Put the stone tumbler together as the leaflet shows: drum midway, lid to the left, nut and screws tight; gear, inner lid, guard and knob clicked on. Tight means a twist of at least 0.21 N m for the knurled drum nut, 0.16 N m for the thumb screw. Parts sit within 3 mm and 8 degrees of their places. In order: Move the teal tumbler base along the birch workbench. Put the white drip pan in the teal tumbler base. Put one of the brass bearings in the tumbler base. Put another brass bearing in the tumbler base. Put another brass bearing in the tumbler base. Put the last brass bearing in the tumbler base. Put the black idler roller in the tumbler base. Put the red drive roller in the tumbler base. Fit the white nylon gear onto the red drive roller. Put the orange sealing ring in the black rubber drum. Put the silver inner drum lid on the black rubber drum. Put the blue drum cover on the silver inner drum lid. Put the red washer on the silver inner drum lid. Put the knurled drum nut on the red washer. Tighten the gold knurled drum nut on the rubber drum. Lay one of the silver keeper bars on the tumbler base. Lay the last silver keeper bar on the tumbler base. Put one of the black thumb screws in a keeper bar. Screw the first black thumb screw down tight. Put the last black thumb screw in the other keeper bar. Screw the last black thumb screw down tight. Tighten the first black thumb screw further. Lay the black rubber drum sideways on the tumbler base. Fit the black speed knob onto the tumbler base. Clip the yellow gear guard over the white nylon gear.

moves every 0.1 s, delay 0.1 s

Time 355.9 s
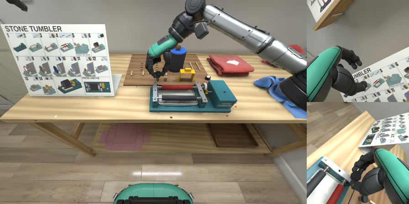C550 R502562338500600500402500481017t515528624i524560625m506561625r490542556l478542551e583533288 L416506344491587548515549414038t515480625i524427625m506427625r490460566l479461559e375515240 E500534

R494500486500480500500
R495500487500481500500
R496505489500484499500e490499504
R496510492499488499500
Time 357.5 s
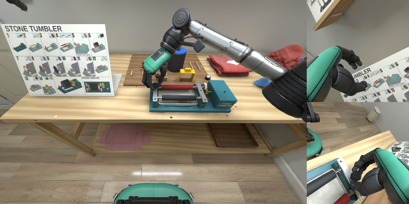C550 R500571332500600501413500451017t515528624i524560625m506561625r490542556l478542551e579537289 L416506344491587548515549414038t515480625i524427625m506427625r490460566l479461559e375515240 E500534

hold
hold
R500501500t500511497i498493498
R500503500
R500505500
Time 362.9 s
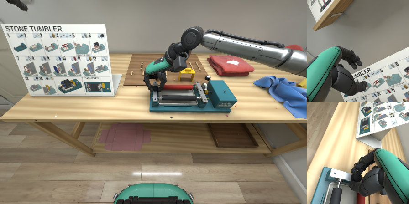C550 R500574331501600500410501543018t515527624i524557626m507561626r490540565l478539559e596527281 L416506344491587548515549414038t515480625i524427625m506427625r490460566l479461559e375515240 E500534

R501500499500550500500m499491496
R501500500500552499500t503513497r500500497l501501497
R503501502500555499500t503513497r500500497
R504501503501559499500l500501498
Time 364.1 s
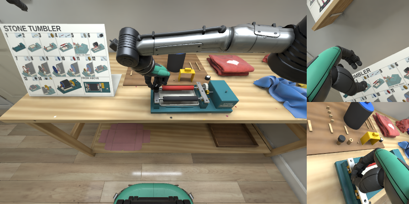C550 R500574332500600501565499576002t519540622i523553624m507561626r490541558l479540552e566513290 L416506344491587548515549414038t515480625i524427625m506427625r490460566l479461559e375515240 E500534

R502501495499453499500t496484503i502516502m499508500r500499505l500499504e542499490
R502500497499443499500t496486502i500512501m499508501l500500503e551508487
R501501499500440499500i499508500r500500502l500500502
R500501500500440500500t499498500m500503500e548510481
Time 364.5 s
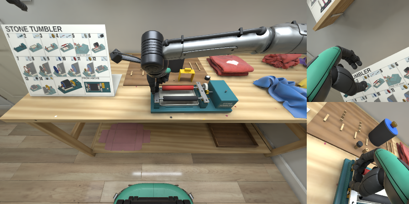C550 R500574332501600500510500600030t515524625i524568626m506569625r490540563l479539557e578513288 L416506344491587548514549414038t515480625i524427625m506427625r490460566l479461559e375516240 E500534

R500500500500442500500t500501500i499500500r500500502l500500502
R501500500500445501500i500498500r500500502
R502500501500448501500m500499500
R503500502501450501500t497502500
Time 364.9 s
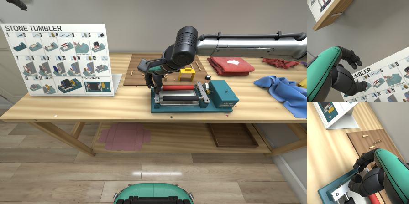C550 R499574331501600500436501577032t518523625i524570626m506571625r490540565l478539559e594518281 L416506343491587548515549414038t515480625i524427625m506427625r490460566l479461559e375515240 E500534

R502500503501452501500
R501500503501452501500t495503499e492528508
R500501503500449500500t495504499e481532514
R500501502500444500500t495505499
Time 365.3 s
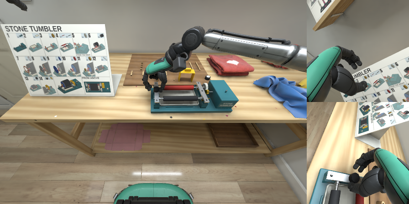C550 R500574331501600501402501521033t516521625i524569626m506569625r490540566l478539559e595527282 L416506344491587548514549414038t515480625i524427625m506427625r490460566l479461559e375516240 E500534

R499500500499447500500t499503499i500495500m500495500
R499499499499457501500t501500500
R499499499t502499500i500494500m500495500
R500500499500503500500i500494500m500495500
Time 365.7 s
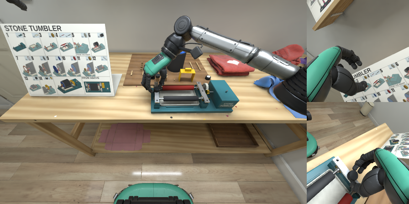C550 R500574331500600500410500457025t514525624i524565626m506565625r490540566l478539559e583534288 L416506343491587548515549414038t515480625i524427625m506427625r490460566l479461559e375515240 E500534

R501499500500528499500i500494500m500495500e523493490
R501500500500546500500i500494500m500495500
R500499499500554501500m500495500
R500499498500554501500i500500499m500495500e528481483
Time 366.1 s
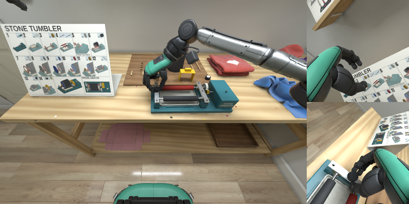C550 R500574332501600500400501499020t514523624i524558626m506559625r490540566l478539559e588532285 L416506343491587548514549414038t515480625i524427625m506427625r490460566l479461559e375515240 E500534

R499499498501551501500m500495500
R499499499501550501500m500495500
R499500499500550500500t503507499i499497500m500496498
R500501499500552500500t504514498i499494499m499493496r500500498l501500498
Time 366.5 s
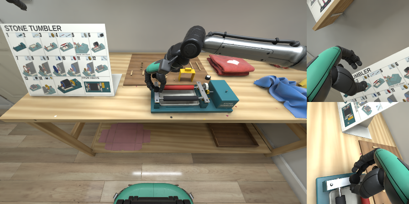C550 R500574331500600500430500571024t512520625i524558625m507560628r490540566l478539559e596523280 L416506343491587548515549414038t515480625i524427625m506427625r490460566l479461559e375515240 E500534

R501501500500555500500t504520496i498492498m499489494r500500497
R502501501500558500500r500500497l501501497
R504501502500560499500t503517496i499496499m498484493r500500497
R505502502499561498500t501512497r500500497l500500498
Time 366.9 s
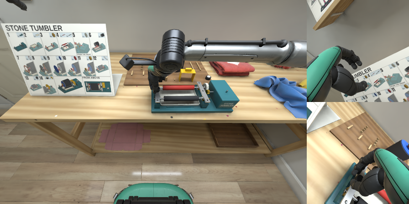C550 R499573331498600501499499600007t516535622i522550623m510563628r490540562l479540556e585520287 L416506343491587548515549414038t515480625i524427625m506427625r490460566l479461559e376515240 E500534

R508502501499561498500i500498500r500500497l500500498e447496517
R509501499499547498500t500504499i500497499m496487495r500500497l500500498e459493510
R507501496499524498500i500497499r500501497l500501498e479494504
Rl500501498
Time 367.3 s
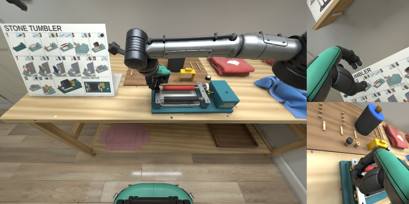C550 R499574332500600501558499582000t517540621i523550624m507556626r490540559l479540553e569518291 L416506344491587548515549414038t515480625i524427625m506427625r490460566l479461559e375515240 E500534

R502501494499501499500r500501498l500501498
hold
Rr499501499l500501499
R501502494498502499500
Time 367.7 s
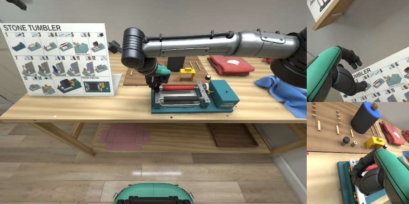C550 R500573332500600502559498581000t518540621i523550624m507556626r490541557l478541551e569518291 L416506343491587548515549414038t515480625i524427625m506427625r490460566l479461559e375515240 E500534

R501502494498512500500e488491500
R501502494498518500500t499502499r500501499e483488500
R500502494499504500500t498497501i500503501m499496497r500500502l500499501e493483497
R500502494499481499500t498490502i501513501m500506498r500499504l501499503e513485494
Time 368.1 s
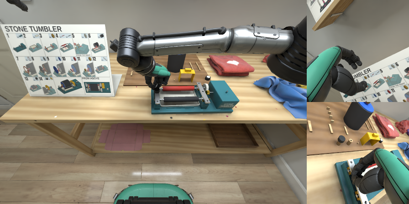C550 R500574333500600502570499571000t517540621i523550624m507557627r490542556l478542551e565515291 L416506344491587548515549414038t515480625i524427625m506427625r490460566l479461559e375515240 E500534

R500502494498459500500t498485503i501516501m500512499r500498508l501498505e535493491
R501501496498447500500t498486503i501515501m500512500r500500505e547505489
R501500498499441500500t498489502m499510501r500500504e553510485
R501500499500440500500t499497500i500506500m499506500r500500502l500500502
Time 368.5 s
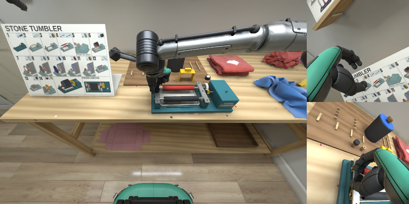C550 R500574332500600500510500599030t516524625i524568625m507569625r490541564l479540556e580513287 L416506343491587548514549414038t515480625i524427625m506427625r490460566l479461559e375515240 E500534

R500500499500440500500i500502500r500500502e544511481
R502500499500442500500r500500502l500500502
R503500501500446500500t492501500l500499502
R503500502500449501500t495507499i499498500m500497500r500500499l501500501
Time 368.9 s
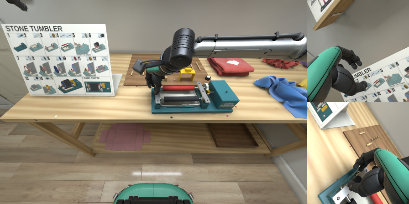C550 R499574331502600500437501577034t520523624i524570625m506573625r490541566l478539559e594518281 L416506344491587548515549414038t515480625i524427625m506427625r490460566l479461559e375516240 E500534

R502500503500451501500t496513497i499495499m500494499r500500497l501500498
R501500504501451501500t496517496i499494498m500494498
R500500505501451501500i500496499r500500497l501500497e488533511
R499499505500447501500t493501500i501504501m500502501r500500502l500500502
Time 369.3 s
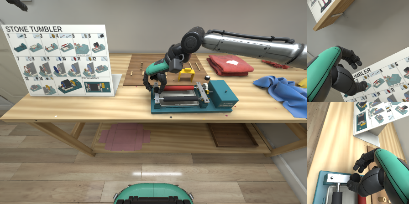C550 R500574331502600500404502529027t521524624i523565624m506567623r490541564l479539557e595524281 L416506344491587548514549414038t515480625i524427625m506427625r490460566l479461559e375516241 E500534

R498500504499444501500t493499500i501503502m500501502
R496499502500451502500i500498501m500498502
R497499500500465502500t499499500
R500498499500491501500i500494500m500495500
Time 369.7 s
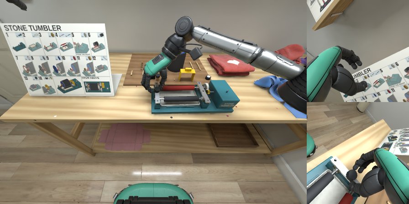C550 R500574331500600501409500458027t515524624i523565625m506566625r490541566l479539559e582534288 L416506343491587548515549414038t515480625i524427625m506427625r490460566l479461559e375515240 E500534

R501499499500516500500i500495500m500495500e513496494
R501500499500539500500i500495500m500495500
R500499500500551500500i500494500m500495500
R500500499500554501500i500494500m500495500e532483482
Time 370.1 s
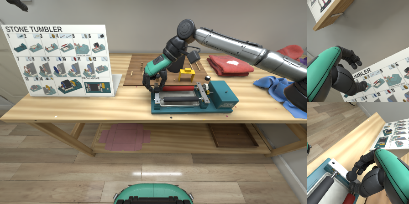C550 R500575332501600500400501499021t514523624i524558626m506560626r490541566l479539559e590533284 L416506344491587548514549414038t515480625i524427625m506427625r490460566l479461559e375516240 E500534

R499499499500552501500i500494500m500495500
R499499498500550501500i500499500m500495500
R498500498500550501500t503501500i500500499
R499500498501551501500t505510499i499496498m500495497
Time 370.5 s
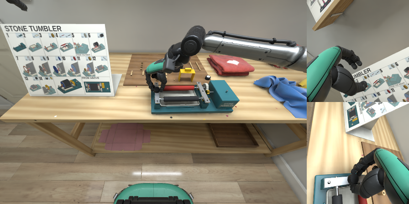C550 R500574332501600500424501564024t510518625i524555626m507559628r490541566l479539559e596524280 L416506343491587548515549414038t515480625i524427625m506427625r490460566l479461559e375515240 E500534

R500501499501554500500t505518497i499493498m499491495r500500497l500500498
R500501500500556500500t505522496i498492498m499487494l501500497
R501501502500559500500t505521496r500500497
R504501503500561499500m497484493r500500497l501501498
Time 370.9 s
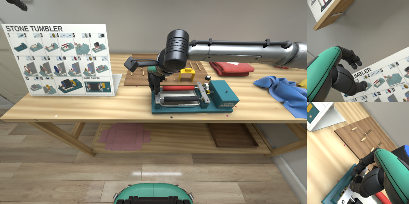C550 R499574331499600500479500598013t514527624i522547623m509563628r490541563l479539557e591521284 L416506344491587548515549414038t515480625i524427625m506427625r490460566l479461559e375515240 E500534

R506502502499561498500t501512497i500498499m497485493r500500497l500500498e448496519
R508501500499559498500i500497500m497485494r500500497l500500498e451495514
R506500498499548499500i500496499r500500497l500500498e458489508
R503501496499532499500i499497499m498492497e469485503
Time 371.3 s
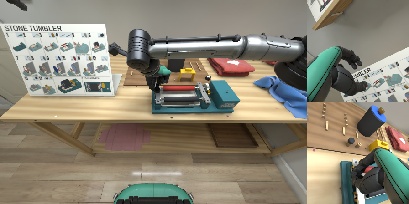C550 R499574332499600501556500583000t516538622i523547625m508555625r490540560l479540554e572519290 L416506343491587548515549414038t515480625i524427625m506427625r490460566l479461559e375515240 E500534

R501501494499506498500t500499500i500504500m499497498r500500501l500500501e490479497
R501501494499481498500t499492502i502514502m500507499r500500504l501499503e511480493
R501501494498460499500t499487502i502518501m499512499l500499505e533492491
R501501496499447500500t499487503i501517501m499512500r500500502
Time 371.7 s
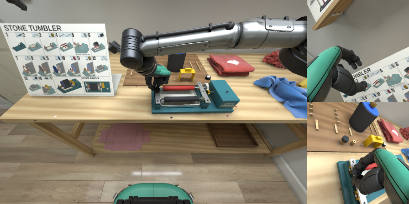C550 R500574332501600501549499587015t516531623i524559626m507562625r490540562l479539557e570512289 L416506344491587548515549414038t515480625i524427625m506427625r490460566l479461559e375515240 E500534

R501501498499441500500t499490501m499508500r500500502l500500503
R500500500500440500500t500497500m499503500r500500502
R500500500500440500500r500500502e544511481
R501500499500442500500t495501500m500501501r500500502
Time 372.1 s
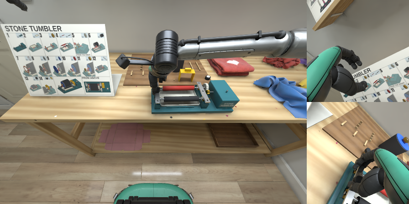C550 R499574331501600500470500595031t522523624i524569626m506570625r490540565l479539559e589516283 L416506343491587548515549414038t515480625i524427625m506427625r490460566l479461559e375515240 E500534

R503500500500446500500t491501500m500500501
R503500501500449501500
R503500503501451501500t492502500m500499500
R502500504501451501500t491504499
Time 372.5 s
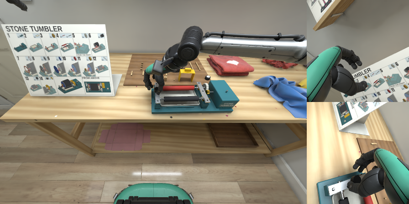C550 R500574331502600500415501552034t519520625i524569626m506570626r490540566l479539559e596522281 L416506343491587548515549414038t515480625i524427625m506427625r490460566l479461559e375516241 E500534

R500500504500450501500t491506499e487533511
R499500503500446501500
R499500501499444501500t500504499i500495499m500496499
R499499500500451501500t504500500i500493500m500494500
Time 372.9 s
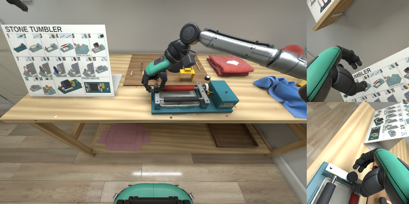C550 R500575332501600501400501492029t510525624i524569626m506569626r490540566l479539559e591531284 L416506344491587548514549414038t515480625i524427625m506427625r490460566l479461559e375515240 E500534

R498498500500465501500
R499499500500491501500t503499500i500495500m500495500
R500499500500517500500i500493500m500494500e514497494
R501500499500539500500m500494500
